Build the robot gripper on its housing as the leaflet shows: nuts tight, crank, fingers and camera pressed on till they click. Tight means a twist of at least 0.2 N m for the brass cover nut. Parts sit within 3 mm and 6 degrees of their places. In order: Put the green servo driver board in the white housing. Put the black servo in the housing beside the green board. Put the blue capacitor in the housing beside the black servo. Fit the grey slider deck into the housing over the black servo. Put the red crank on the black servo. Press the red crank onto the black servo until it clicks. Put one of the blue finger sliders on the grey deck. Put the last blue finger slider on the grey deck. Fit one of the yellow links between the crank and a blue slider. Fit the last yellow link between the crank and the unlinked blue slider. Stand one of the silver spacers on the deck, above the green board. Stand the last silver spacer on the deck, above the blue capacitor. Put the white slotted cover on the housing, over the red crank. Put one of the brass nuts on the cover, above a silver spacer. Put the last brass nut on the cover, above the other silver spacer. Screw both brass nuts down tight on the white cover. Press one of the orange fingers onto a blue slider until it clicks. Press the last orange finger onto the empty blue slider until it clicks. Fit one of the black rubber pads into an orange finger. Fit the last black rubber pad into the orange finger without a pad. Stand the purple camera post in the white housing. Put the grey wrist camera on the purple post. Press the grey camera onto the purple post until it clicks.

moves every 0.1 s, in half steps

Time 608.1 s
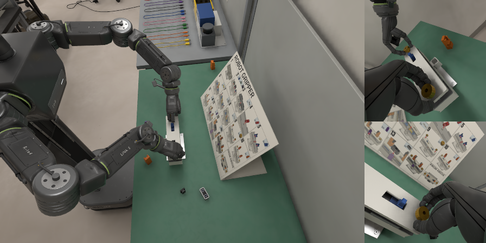C556 R477694341499600499600501497025t513520605i520558605m504558605r492536547l482535543e415618284 L473695390500600503498497600026t508480604i520440606m505442604r492465547l482465543e421629459

R497498500501394499500m501501500r500498505l501498505e480486475 L493496499496382499500r500501504l500501504e503386520
R499498499501404499500i500502501r500499503l500499504 L493496499494394497500t503501500l500501502e510370479
R499498499501414499500r500500502l500500502 L493498501494406500500t502500500m501499500r500500502l501501502e508396469
R500498500501422499500r500500502l500500501e504480504 L490498501494416500500i500501500l501501502e503458486
R503496500501422499500l500500501e501508501 L493498501496414501500r500500502l501501502e499516507
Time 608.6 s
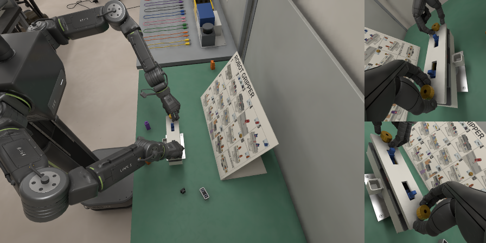C556 R476695341499600499580502560028t513519605i520560606m505559605r492534553l482533548e412614281 L472695390499600502431498572028t512481605i520440606m506440605r492466553l482468548e422610459

R503496503501418499500r500500502e497546497 L497498503496406499500r500500502e499530510
R501496504501410499500r500500502l500500501 L501498501497398497500l500500501
R497498503504426499500l501500502e500554503 L503496500499416496500r500500502e504536484
R496498501504450499500 L501496499499444496500m499500500
hold
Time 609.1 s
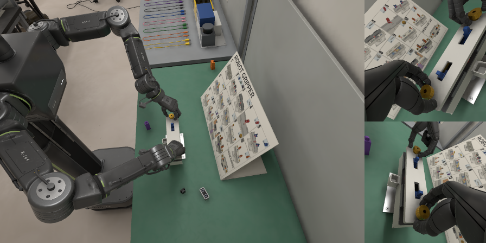C556 R477695341500600499545501589028t513519605i520560606m505559605r492534555l482533550e412621281 L473695390500600500404500528028t512481605i520441606m505440605r492466555l482468549e422616459

hold
hold
hold
R499498501
hold
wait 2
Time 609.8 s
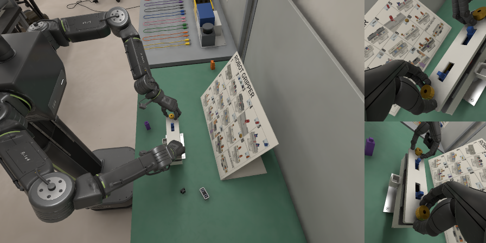C556 R477695341500600499543501590028t513519605i520560606m505559605r492534555l482533550e412622281 L473694390500600500403500526028t512481605i520441606m505440605r492466555l482468549e422617459

R500496511501500499500t500505500i500494500m500496500 L507500501t500495500i500505500m500505500
R503496520m500495500 L516500499i500506500
Rt500505500i500493500m500495500 L516500499t500495500i500506500m501505500
R503498514500498500500t500501500i500493500m500495500 Lt500499500i500506500m501505500
Ri500493499m500495500 Lt501497499i500506500m500505500
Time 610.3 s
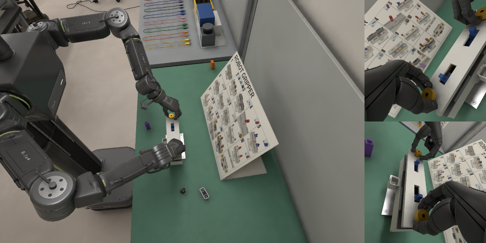C556 R477694343500600500542500591021t512517605i520550606m505553605r492534555l482533550e413622282 L474694389500600500403500526023t512483606i520449606m506447605r492466555l482468549e423618458

Ri500493499m500495500 Li500506500m500505500
Ri500494500m500495500 Li499506500m500506500
Ri500499500m500495500 Lt500495500i499507500m500505500
Ri499501500m500495500 Lt500495499i500502499m500506499
Rt501509499i499497499m500499500 Lt501485497i499507497m499504497
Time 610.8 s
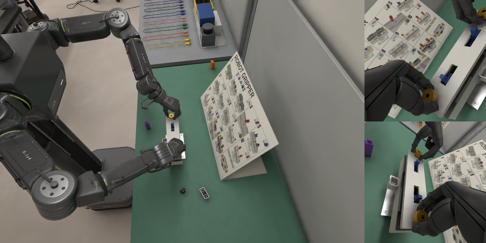C556 R478694343500600500542500591019t512515606i520547606m506547606r492534555l482533550e413622283 L475694390500600500403500526019t512486605i520454606m506453606r492466555l482468549e423618458

Rt502527493i497487496m499492495r500500499l500500499 Lt503466489i496514493m499512493r500500498l500499499
R497500503500502500500t504543481i495479490m498484489r500500498l500500498 L499498501500504500500t506452476i494522488m498518487l501500498
R500500503500516500500t507552471i494475486m498479485r500500497 L500498503500516500500t507450472i494524486m498521486r500500497l501500498
R500498503500530500500l500500498 L501498501500530500500l501500498
R501498501500542500500r500500498l501500498 L500498500500540500500r500500498l500500498
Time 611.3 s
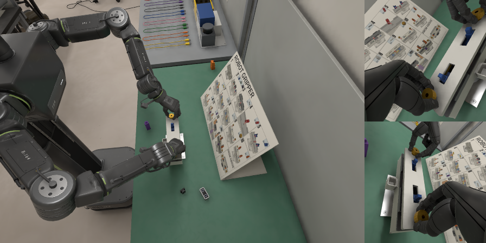C556 R478694343500600500549500587015t510518605i520544606m505546605r492534552l482533547e413622282 L474695389500600500406499534015t515482605i520455605m505454604r492466552l483467547e422618458

R503498503501544499500r500500498e501482499 L500498500499544499500t505452473r500500498l500500498e499486507
R503498503501534499500r500500498l500500498 L501498501499534499500
Lt502452473m499519487r500500498l500499498
Rt513549471r500500498l500500498
Lm499518488r500500498
